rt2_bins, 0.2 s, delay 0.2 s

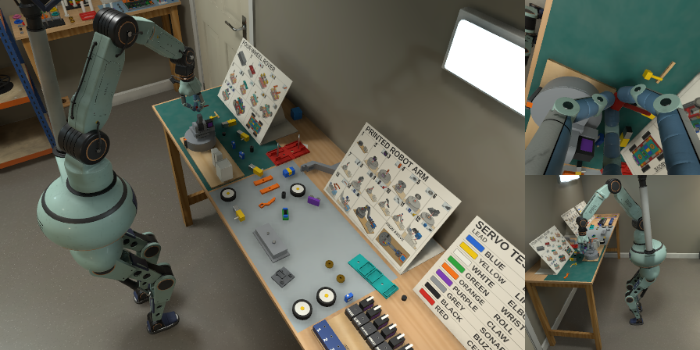R 436 223 959, 10 1 -100, 100 0 10, 8, tips 0 -6 145, 14 7 146, -13 7 146. Base. Camera -24 -1212 2008, 34 63 -70, 88 -48 -1

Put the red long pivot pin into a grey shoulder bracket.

0 97 103 139 128 126 130 255 128 128 128 128 128 128 128 128 128 128 128 128
